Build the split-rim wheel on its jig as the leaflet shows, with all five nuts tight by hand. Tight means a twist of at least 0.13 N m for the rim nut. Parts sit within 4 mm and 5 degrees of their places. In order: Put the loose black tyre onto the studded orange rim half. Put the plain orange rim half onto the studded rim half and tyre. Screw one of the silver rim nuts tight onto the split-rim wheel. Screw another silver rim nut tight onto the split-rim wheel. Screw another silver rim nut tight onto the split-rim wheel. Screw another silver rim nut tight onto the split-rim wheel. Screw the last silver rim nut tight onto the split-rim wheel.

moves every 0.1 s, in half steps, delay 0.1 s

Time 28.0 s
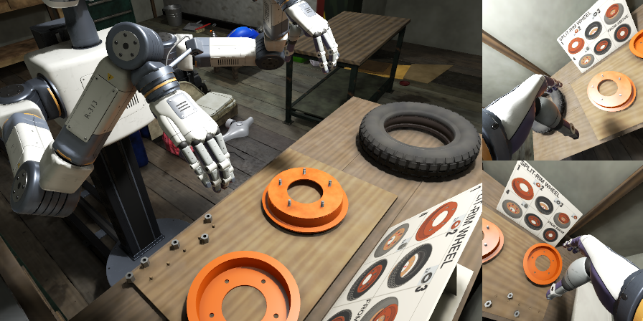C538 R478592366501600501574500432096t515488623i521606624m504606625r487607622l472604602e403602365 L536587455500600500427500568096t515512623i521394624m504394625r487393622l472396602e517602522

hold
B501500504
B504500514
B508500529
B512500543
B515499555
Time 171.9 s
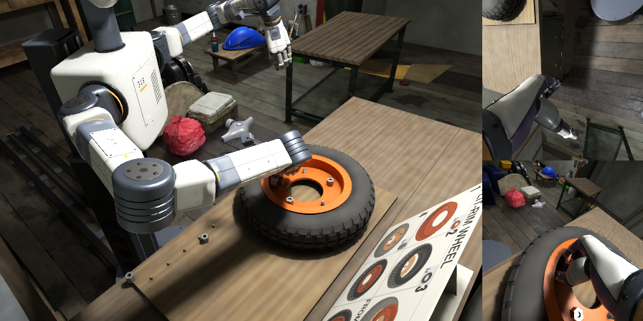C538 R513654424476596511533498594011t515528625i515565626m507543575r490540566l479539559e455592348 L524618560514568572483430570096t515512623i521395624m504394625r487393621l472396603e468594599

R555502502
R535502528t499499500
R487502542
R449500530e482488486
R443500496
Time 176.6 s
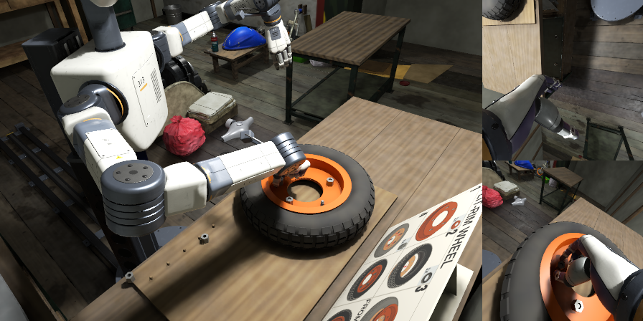C538 R517653424479596518557497582012t515527625i515566626m507543575r490540566l479539559e451590345 L525618560514568572483430570096t515512623i521395624m504394625r487393621l472396603e468593600

R500500500500506500500
hold
R500500500
hold
hold
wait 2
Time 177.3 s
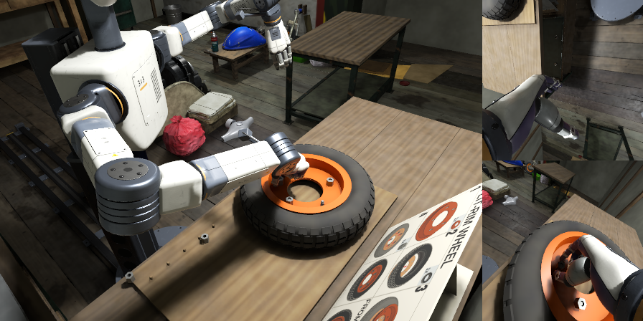C538 R517653424480596518560497580012t515527625i515566626m507543575r490540566l479539559e451589345 L525618560514568572483430570096t515512623i521395624m504394625r487393621l472396603e467593600

hold
Rt500506500i500494500
hold
Rt500506500i500494500
Rt500505500i500498500
Rt501513496i502485495m500500499l500501499
Rt503529487i506470486m500500497r500500497l501501498
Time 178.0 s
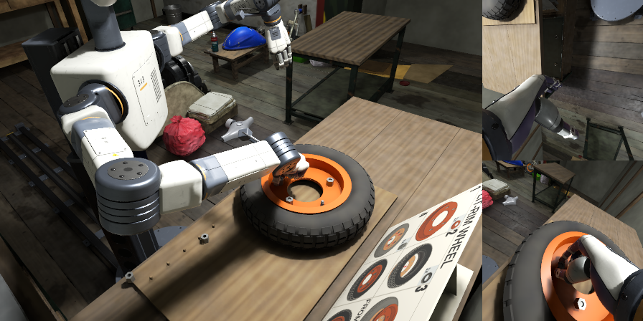C538 R517653424480596518560497580005t515533625i515562626m507543575r490540566l479539559e451589345 L525618560514568572483430570096t515512623i521395624m504394625r487393621l472396603e467593600

Rt505541477i509459475l501501497
Rt505540477i509459475m500500497r500500497
Rt505541477i509459475m500500497r500500497l500500498
R500498500m500500497r500500497l500500498
R500498500500506500500m500500497r500500497l500500498
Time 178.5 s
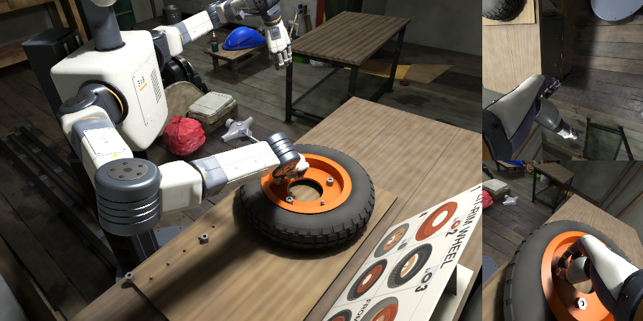C538 R517653424480596518560497580002t515535624i516560625m507544570r490540561l479540555e451589345 L525618560514568572483430570096t515512623i521395624m504394625r487393621l472396603e467593600

R500500500500520500500
R500500498500532500500m500500497r500501497l500501498
R500500498500538500500
R502500498498540500500t508539477i509458474m500500497l500501498
R502500498498540500500
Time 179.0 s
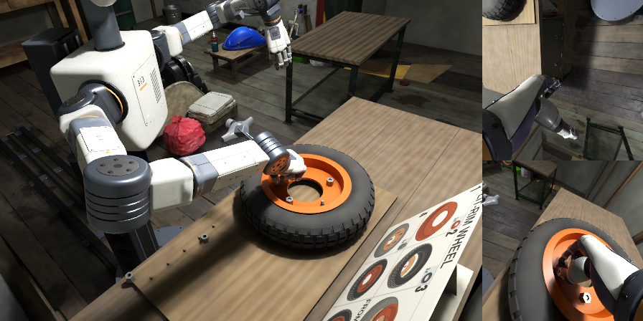C538 R516653424485596522578498563001t512536623i516560626m507544566r490541557l478541552e447585344 L525618560514568572483430570096t515512623i521395624m504394625r487393621l472396603e467593600

R502500498500540500500t510539478m500501498r500501499l500501499
R500500496500540500500e492486499
R500498496500534500500
R502498498500522500500t510539478m500500499r499501499l500500499
hold
